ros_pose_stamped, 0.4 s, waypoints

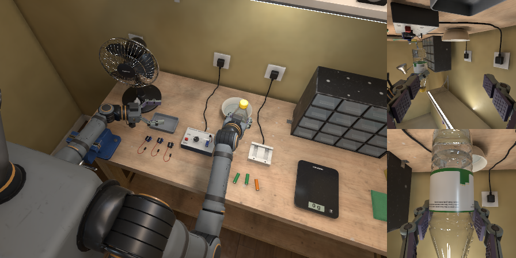R 627 -322 209, 86 -9 -50, 11 99 1, 59. L 600 16 140, 49 -85 -19, 87 50 -1, 98. Camera 14 -331 971, 54 18 -82, 32 -95 0
right_pose: {position: {x: 0.6274, y: -0.3218, z: 0.2090}, orientation: {x: 0.050, y: 0.865, z: -0.024, w: 0.499}}
right_gripper: {position: 0.0591}
left_pose: {position: {x: 0.6003, y: 0.0156, z: 0.1405}, orientation: {x: 0.384, y: 0.668, z: -0.323, w: 0.550}}
left_gripper: {position: 0.0985}

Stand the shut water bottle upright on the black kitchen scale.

right_pose: {position: {x: 0.5949, y: -0.4879, z: 0.2022}, orientation: {x: 0.249, y: 0.829, z: -0.141, w: 0.480}}
right_gripper: {position: 0.0497}
left_pose: {position: {x: 0.6004, y: 0.0155, z: 0.1405}, orientation: {x: 0.384, y: 0.668, z: -0.322, w: 0.550}}
